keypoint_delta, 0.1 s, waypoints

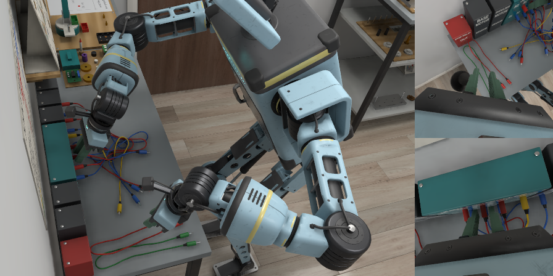R -247 1023 861, -46 87 -17, -33 1 94, 23. L -16 934 605, -45 87 18, 37 0 93, 23. Base. Camera 1110, 9 72 69, 99 -13 0

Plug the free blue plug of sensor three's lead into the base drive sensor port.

R501501500498498500498498500 L499500500 B500500500
